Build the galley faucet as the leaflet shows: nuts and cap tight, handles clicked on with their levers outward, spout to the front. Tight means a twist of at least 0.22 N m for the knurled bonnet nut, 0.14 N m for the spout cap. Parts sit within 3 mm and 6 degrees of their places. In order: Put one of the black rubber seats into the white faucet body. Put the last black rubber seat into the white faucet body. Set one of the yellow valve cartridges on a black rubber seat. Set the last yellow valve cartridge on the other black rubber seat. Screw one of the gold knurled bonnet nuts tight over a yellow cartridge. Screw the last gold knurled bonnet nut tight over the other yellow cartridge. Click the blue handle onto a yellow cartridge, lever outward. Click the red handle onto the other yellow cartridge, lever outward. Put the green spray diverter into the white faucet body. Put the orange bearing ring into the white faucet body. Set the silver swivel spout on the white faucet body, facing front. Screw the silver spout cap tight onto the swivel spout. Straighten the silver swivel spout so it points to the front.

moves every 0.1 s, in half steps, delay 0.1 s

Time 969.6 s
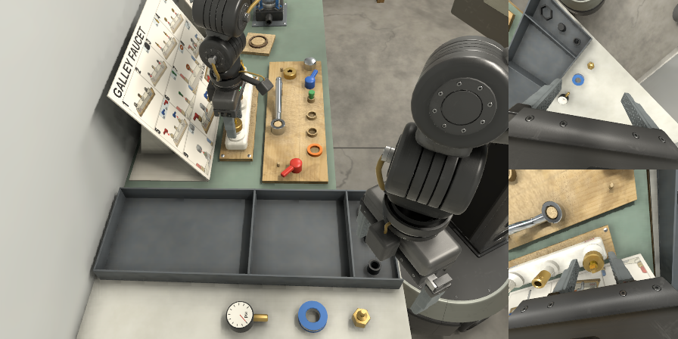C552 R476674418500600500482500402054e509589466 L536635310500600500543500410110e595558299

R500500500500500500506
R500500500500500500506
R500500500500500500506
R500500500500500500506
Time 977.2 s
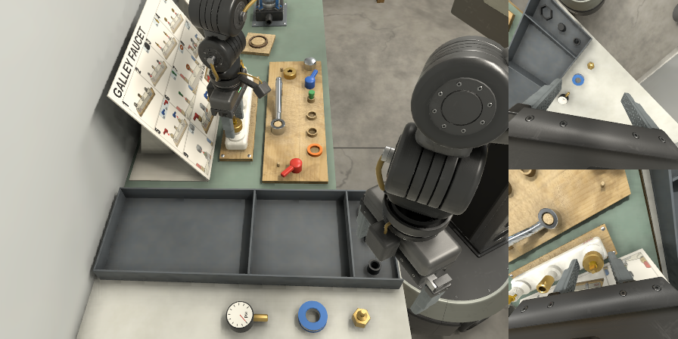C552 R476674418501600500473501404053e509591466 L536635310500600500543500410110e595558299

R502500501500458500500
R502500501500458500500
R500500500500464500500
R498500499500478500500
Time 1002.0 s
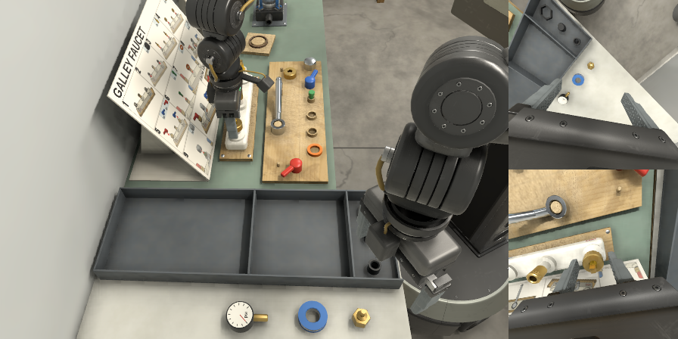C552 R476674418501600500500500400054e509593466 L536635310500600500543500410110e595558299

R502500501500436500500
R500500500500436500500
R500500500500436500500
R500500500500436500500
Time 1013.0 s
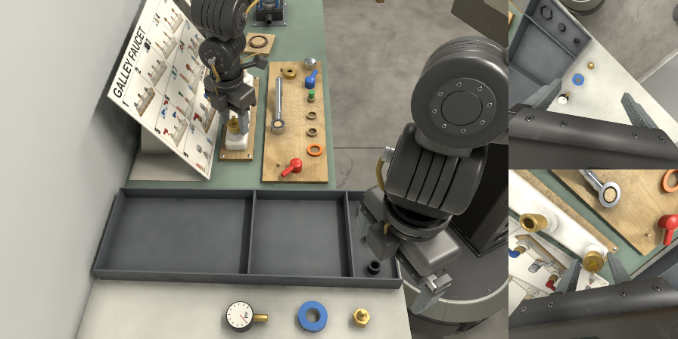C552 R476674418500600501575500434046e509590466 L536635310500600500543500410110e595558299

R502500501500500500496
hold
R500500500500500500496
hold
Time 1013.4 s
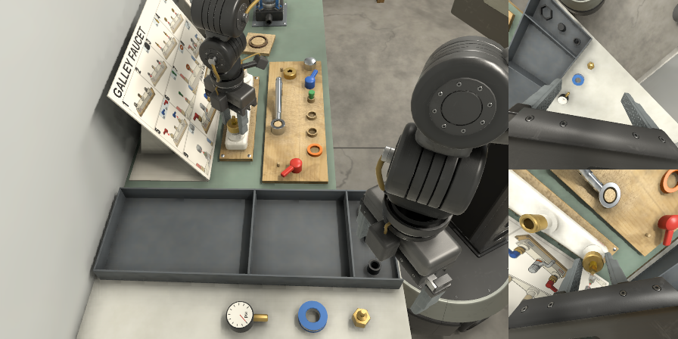C552 R476674418500600501575500434038e509590466 L536635310500600500543500410110e595558299

R500500500500500500496
hold
R502500501500500500496
hold
hold
hold
R500500500
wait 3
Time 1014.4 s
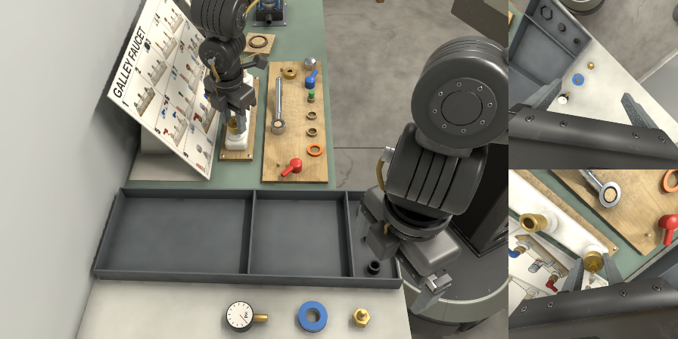C552 R476674418500600501575500434035e509590466 L536635310500600500543500410110e595558299

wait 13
R500500500500506500500
R500500500500528500500
R500500500500552500500
R500500500500562500500
R500500500500564500500
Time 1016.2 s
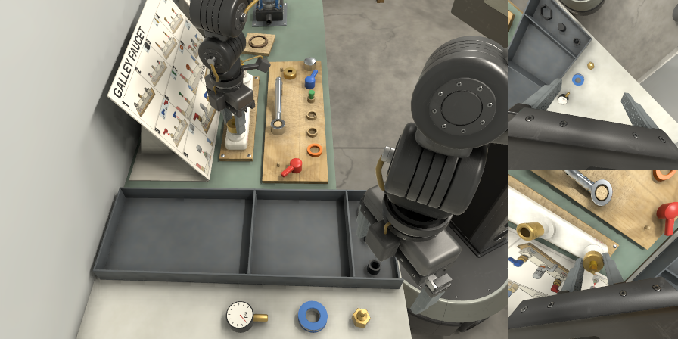C552 R476674418501600501561500421035e509591466 L536635310500600500543500410110e595558299

R500500500500562500500
R500500500500564500500
R500500500500564500500
R500500500500564500500
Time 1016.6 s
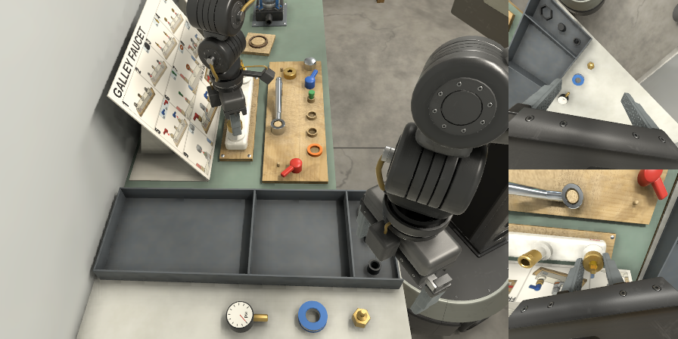C552 R476674418501600500520500402035e509594466 L536635310500600500543500410110e595558299

R502500501500558500500
R502500501500534500500
hold
R500500500500502500500
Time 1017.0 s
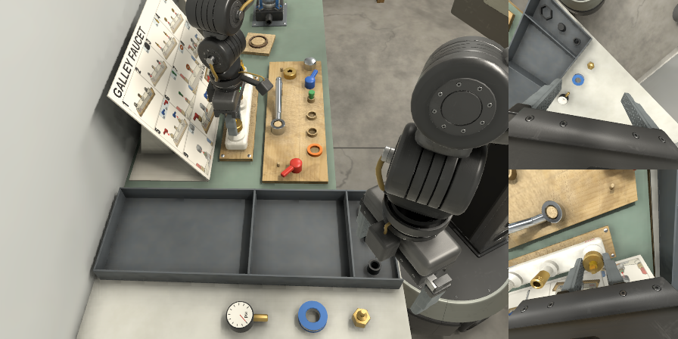C552 R476674418501600500482500402035e509594466 L536635310500600500543500410110e595558299

hold
R500500500500500500519
hold
hold
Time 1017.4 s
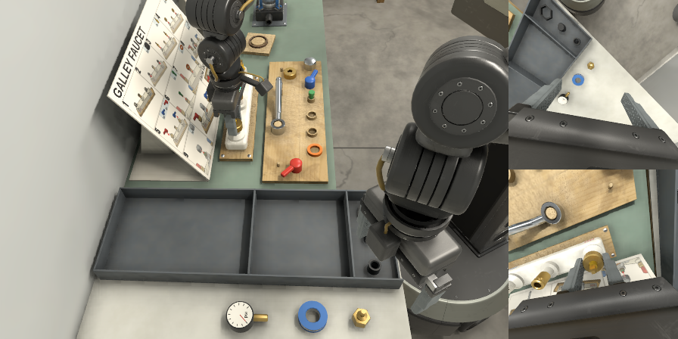C552 R476674418501600500481500402035e509594466 L536635310500600500543500410110e595558299

hold
R502498501
hold
hold
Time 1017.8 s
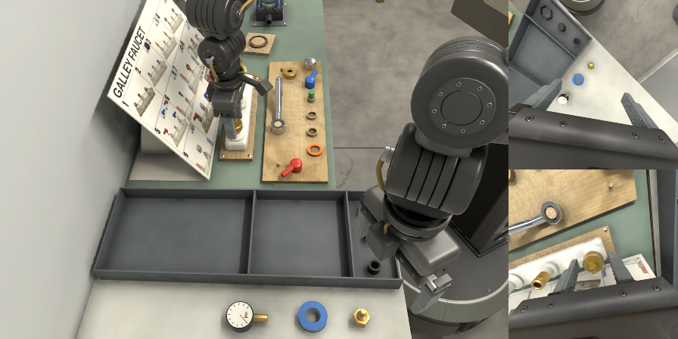C552 R476674418501600500481500402054e509594466 L536635310500600500543500410110e595558299

hold
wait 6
R500500500500478500493e500478500
R500500500500454500500e500462497
R500498500500426500500e498450493
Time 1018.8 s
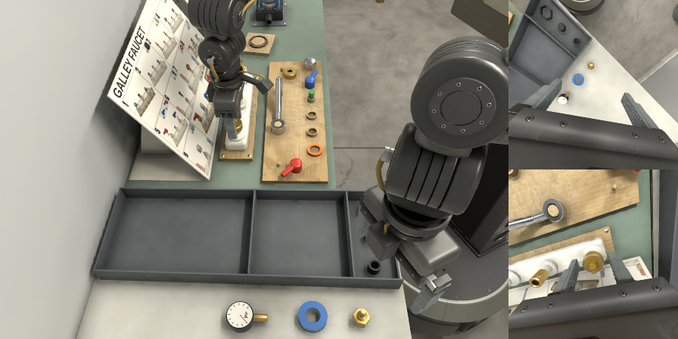C552 R476674418501600500492500400050e509593466 L536635310500600500543500410110e595558299

R503498500500406500500
R502500501500394500500e501466496
R500500500498392499500
R499500502498392499500
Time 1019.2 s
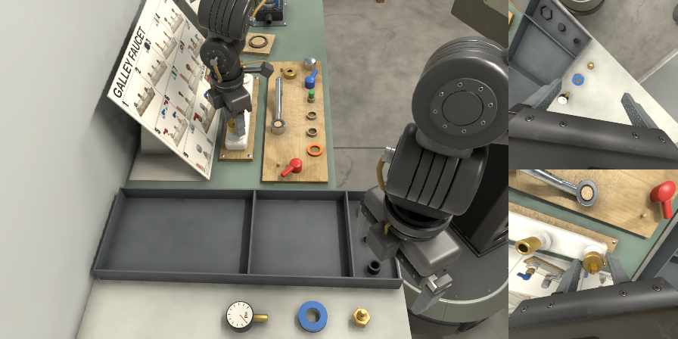C552 R477675418501600501556500417047e509584465 L536635310500600500543500410110e595558299

R500498500500390500503
R502500501500392500500
R500498500500394500500
R500500500498394499500
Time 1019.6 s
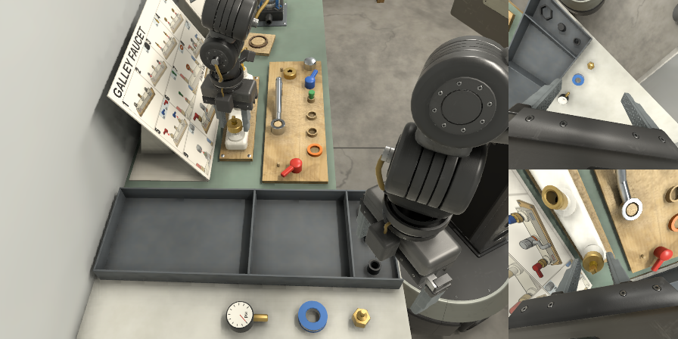C552 R476674419501600501598499481050e509580464 L536635310500600500543500410110e595559299

R500500500498394499496e501490498
R500500500499392502500
R500500500499392502500e500498500
R500498500500392500500e499506502
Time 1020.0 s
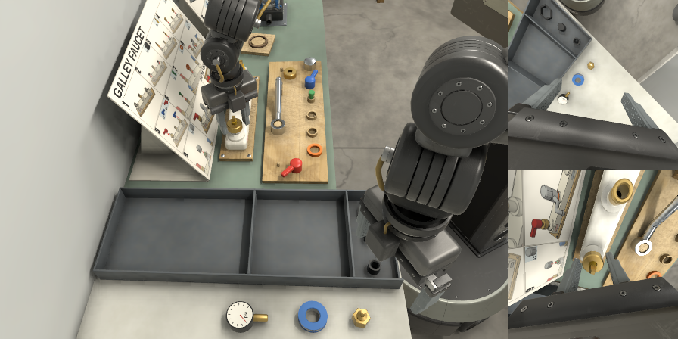C552 R476674418500600500583500555046e510577463 L536635310500600500543500410110e595558299

R500500500500394500500
R500500500498392499500e500500500
R500500500498392499500e499504502
R500500500500394500500
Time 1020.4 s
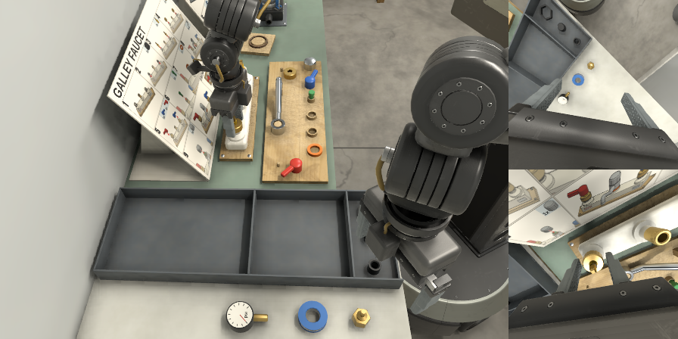C552 R476674418501600500521500598046e510577463 L536635310500600500543500410110e595558299

R500500500500392500500e500500500
R500498500500392500500e499504504
R502500501498392499500
R500500500498392499500e499498502
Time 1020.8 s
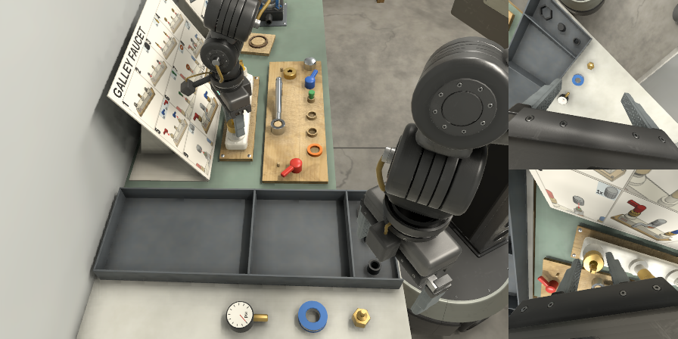C552 R476674418501600500446500584046e510578463 L536635310500600500543500410110e595559299

R500500500498394499500e498504503
R500500500500394500500
R500500500499396502500e500500503
R500498500499414502500
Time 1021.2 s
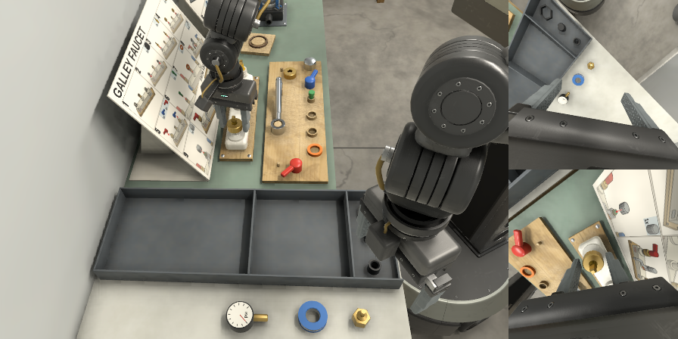C552 R476674418501600501403501522046e510577462 L536635310500600500543500410110e595558299

R500500503500438500500e499502504
R500498500500466500500
hold
R500500500500498500500
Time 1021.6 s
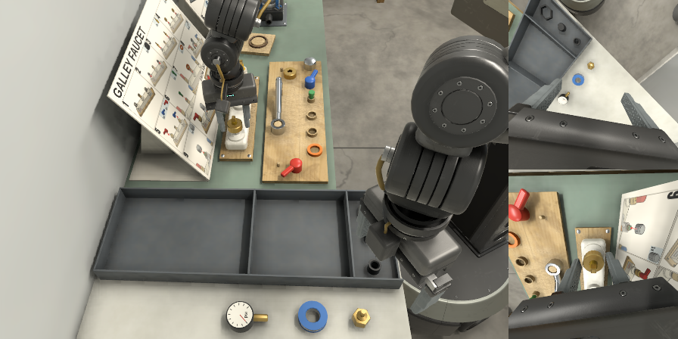C552 R476674418500600500401500484046e510577463 L536635310500600500543500410110e595558299

hold
hold
R500500500500500500497
hold
hold
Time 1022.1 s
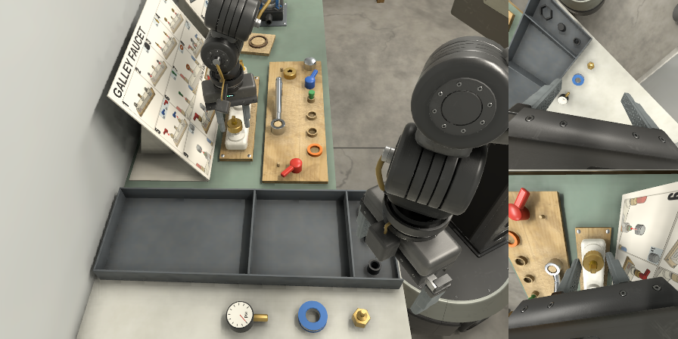C552 R476674418500600500401500484046e510577463 L536635310500600500543500410110e595558299

R500500500500500500497
hold
R502500501500500500497
hold
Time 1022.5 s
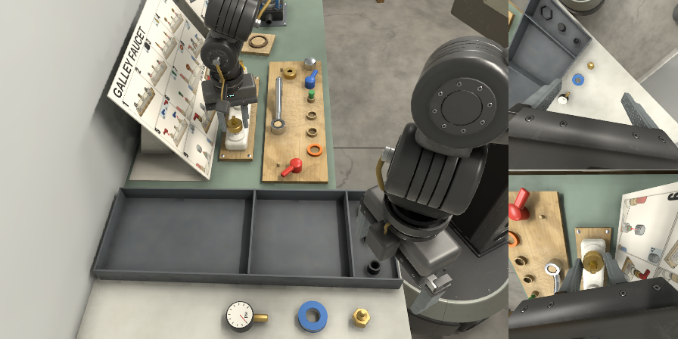C552 R476674418500600500401500484040e510577463 L536635310500600500543500410110e595558299

R500498500500500500497
hold
R500498500500500500497
hold
R500498500500500500497
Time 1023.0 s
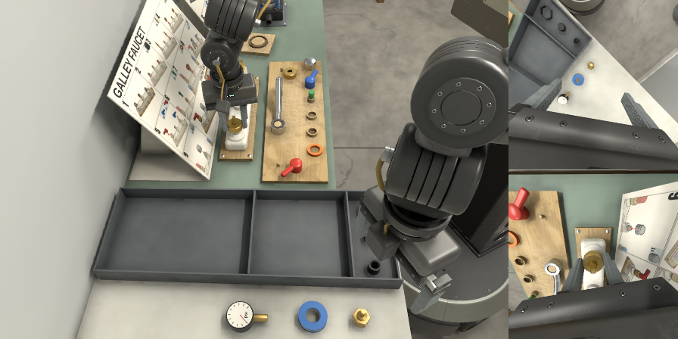C552 R476674418500600500401500484035e510577463 L536635310500600500543500410110e595558299

R500498500500500500497
R500498500500500500497
R500498500500500500497
R500498500500500500497
R500498500500500500497
R500498500500502500497
R500498500500502500497
R500500500500510500497
R500500500500524500497
R500502500500546500497
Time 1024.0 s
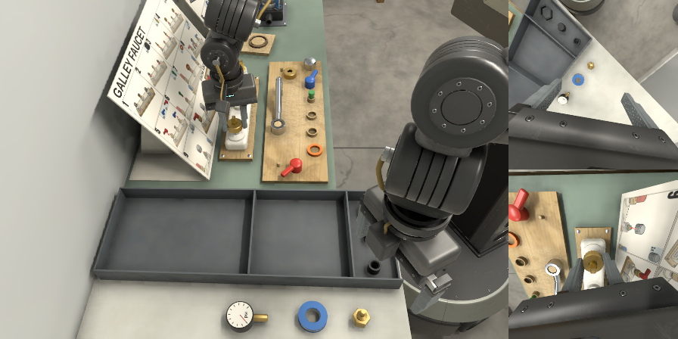C552 R476674418500600500401501486035e510578463 L536635310500600500543500410110e595558299

R500502500500566500497
R500504500500580500497
R500504500500584500497
R500502500500584500500
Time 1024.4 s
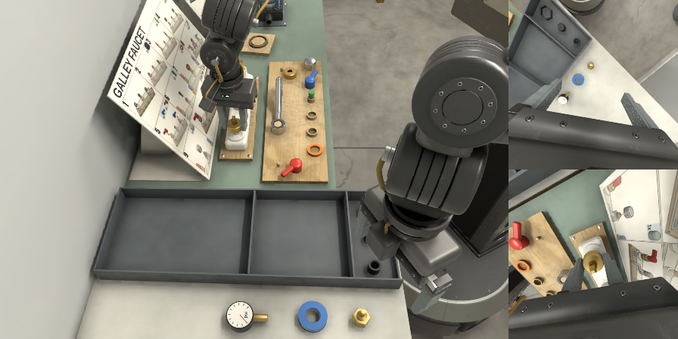C552 R476675418501600500404500529035e509581464 L536635310500600500543500410110e595558299

R500502500500586500497
R500502500500586500500
R500502500500584500497
R500502500500584500497
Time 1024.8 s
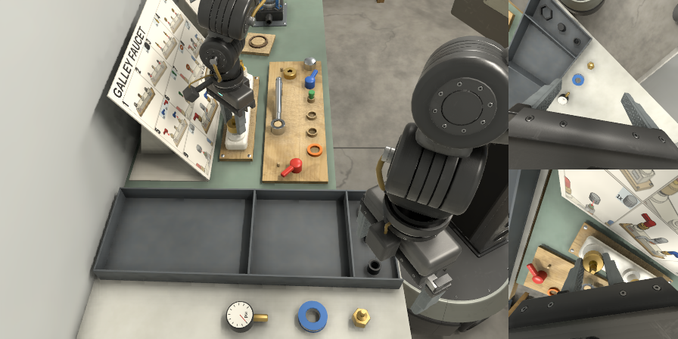C552 R476675418501600500439500579035e509585465 L536635310500600500543500410110e595558299

R500502500502586501500
R500502500502584501497
R500502500500584500500
R500502500500584500500
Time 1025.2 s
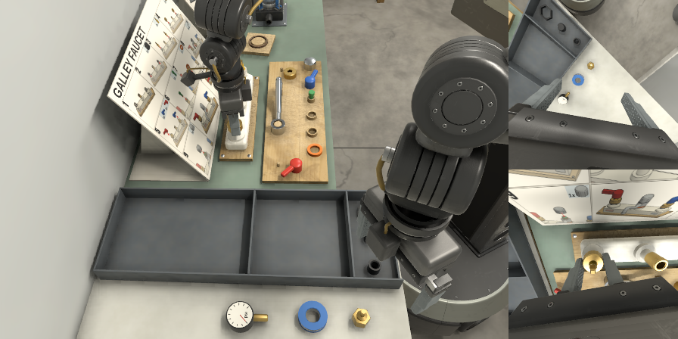C552 R476675418500600500495500600035e509588466 L536635310500600500543500410110e595558299

R500502500500586500497
R500502500500586500497
R499502502501584498497
R499502502501584498497
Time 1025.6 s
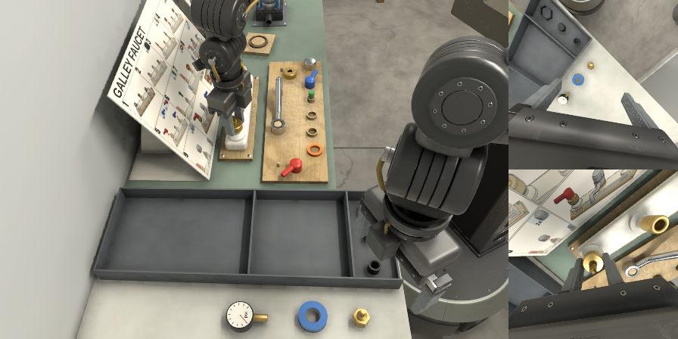C552 R476675418500600500553500585035e509592466 L536635310500600500543500410110e595558299

R499502502500584500500
R500502503500584500500
R500502503502584501497
R500502503502586501497
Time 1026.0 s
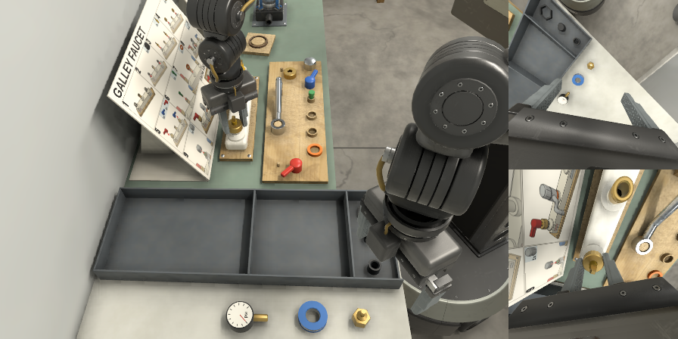C552 R476675418501600500592499539035e509595466 L536635310500600500543500410110e595558299

R502502501500586500500
R502502501501584498497
R502502501501584498497
R502502501500584500500
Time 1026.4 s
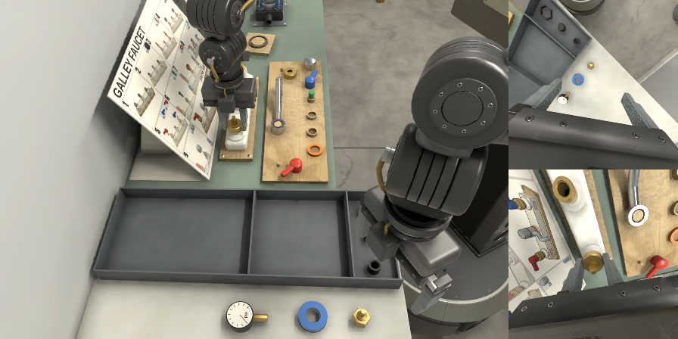C552 R476675418501600500598500479035e509595466 L536635310500600500543500410110e595558299

R502502501500584500497
R502502501501584498497
R502502501501584498497
R502502501502584501497
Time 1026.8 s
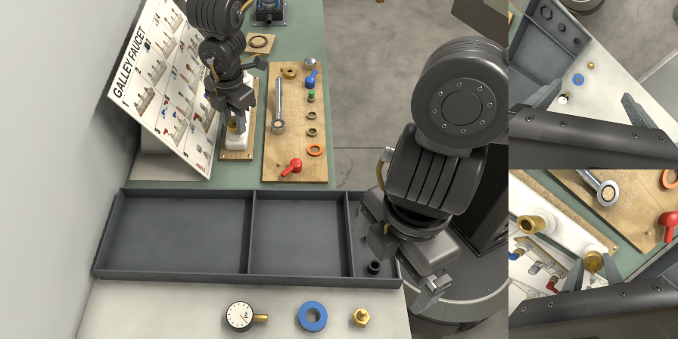C552 R476675418501600500568500426035e509595466 L536635310500600500543500410110e595558299

R502502501502584501497
R502502501500576500500
R502500501500558500497
R502500501501538498497
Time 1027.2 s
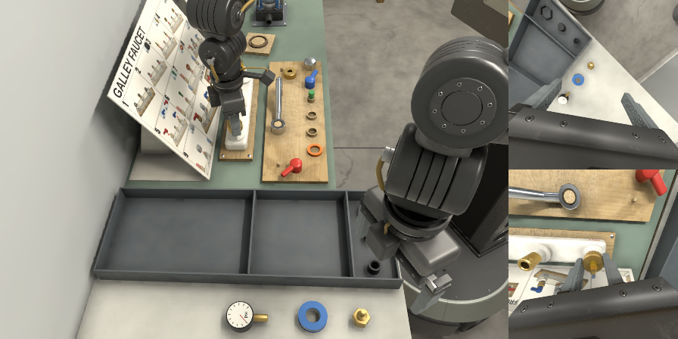C552 R476675418500600500516500401035e509595466 L536635310500600500543500410110e595558299

R502500501501518498497
hold
R502500501500500500497
R502500501500498500497
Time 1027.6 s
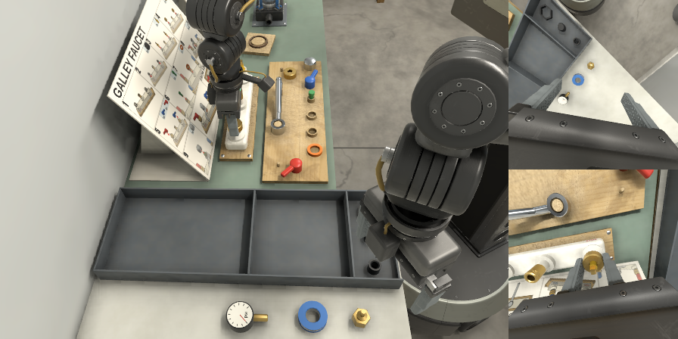C552 R476675418501600500498500400035e509595466 L536635310500600500543500410110e595558299

R502500501500498500497
R502500501500496500511e500492500
R502500501500478500500e498480499
R502500501500454500500e498468499
R501500498500426500500e500452493
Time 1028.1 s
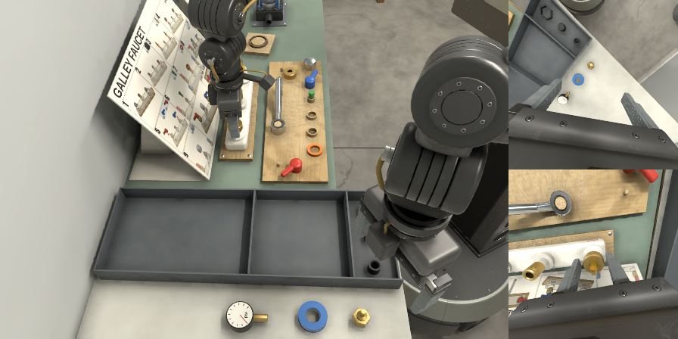C552 R476675418501600500509500400046e509593466 L536635310500600500543500410110e595558299

R500498497498406499500e501442488
R500498500498394499500
R499498502500392500500
R500502503500392500500
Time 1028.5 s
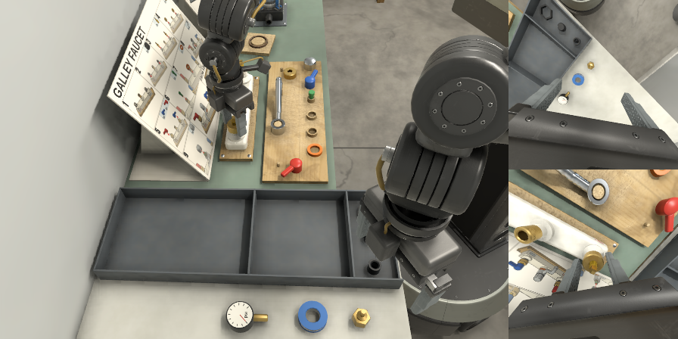C552 R476675418501600500570499428046e509583464 L536635309500600500543500410110e595558299

R500500500498394499500
R500500500498394499500
R503500500499394502500
R500498500499392502500e502488497
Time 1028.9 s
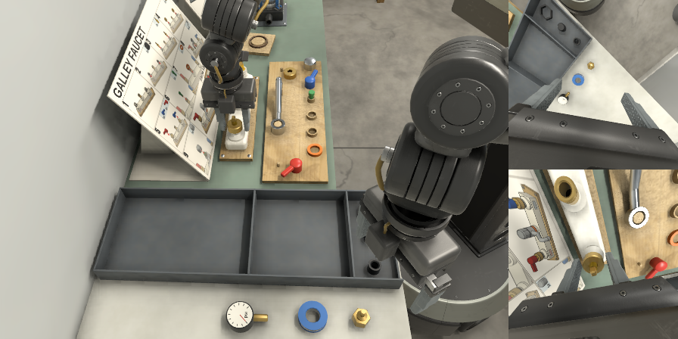C552 R476675419501600500600499497046e509580463 L536635310500600500543500410110e595558299

R502498501500392500500e501498498
R500498500498392499500e500504500
R498498499498394499500
R500500500500392500500e500500500
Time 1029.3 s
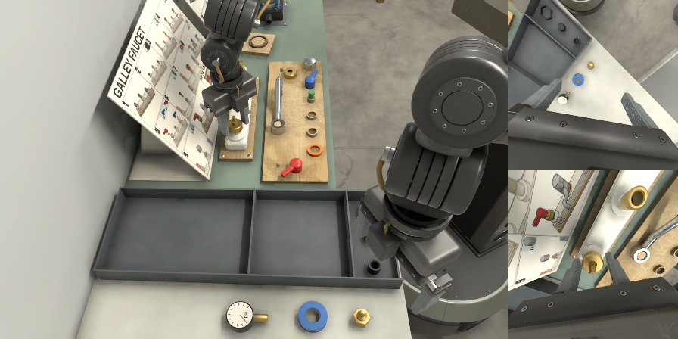C552 R476675418501600500573499568046e510578463 L536635310500600500543500410110e595558299

R500500500499390502500
R500500500500392500500e499502504
R500498500500394500500e499504502
R502500501498392499500
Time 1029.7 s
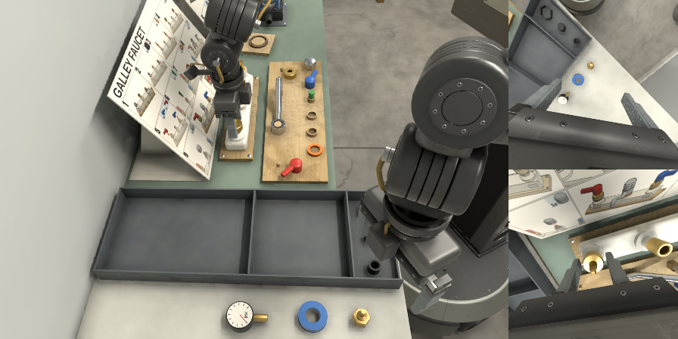C552 R476675418500600501504499600046e510578463 L536635310500600500543500410110e595558299

R499500502498392499500e500498500
R500500500500392500500e500504500
R500500500500394500500e499504502
R500498500498392499500e499500504
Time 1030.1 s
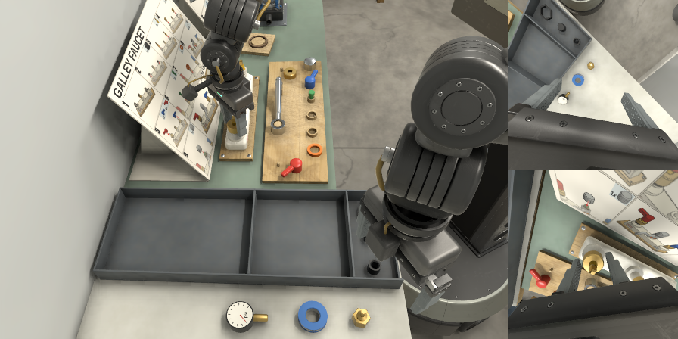C552 R476675418501600500432500574046e510578463 L536635310500600500543500410110e595558299

R500500500498392499500e500500500
R500500500500392500500e500500500
R500498500499396502500e500498500
R502500501500414500500
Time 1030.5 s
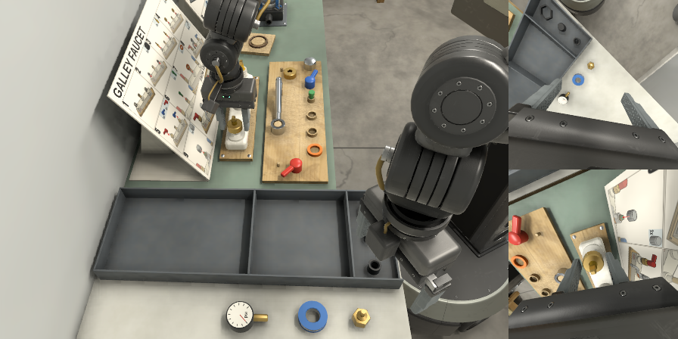C552 R476675418501600500400501505046e510578463 L536635310500600500543500410110e595558299

R500500500498438499500e500498500
R501500498498464499500
hold
R500500500
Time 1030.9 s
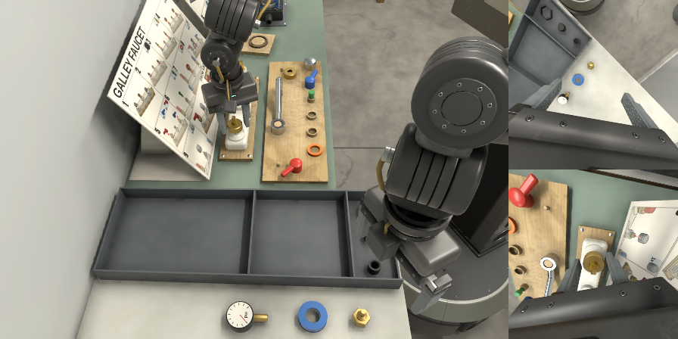C552 R477675418501600500406501467046e510578463 L536635310500600500543500410110e595558299

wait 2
R500500500500500500497
R500500500500500500497
hold
R500498500500500500497
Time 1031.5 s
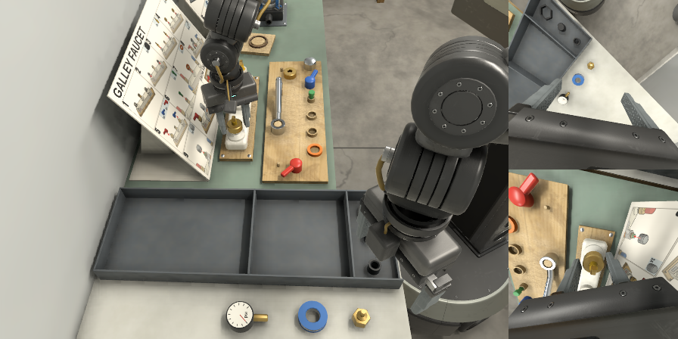C552 R476675418501600500406501467043e510578463 L536635310500600500543500410110e595558299

hold
R500500500500500500497
R502500501
R502500501500500500497
